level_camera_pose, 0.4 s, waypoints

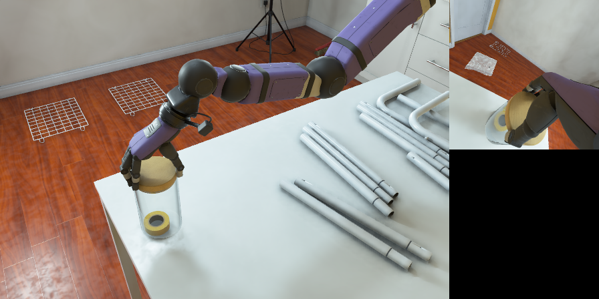R -148 571 598, 1 100 -4, -92 -1 -39, 84, tips 15 -7 122, 21 90 123, 4 95 123, -12 96 119, -28 88 105. Camera 1529, 0 63 77, 100 0 0
R463643400501600496408499461084t500500500i500500500m500500500r500500500l500500500

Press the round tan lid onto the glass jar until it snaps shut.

R464644400501600495408499461070t498546495i499481501m501479499r503486501l500499500
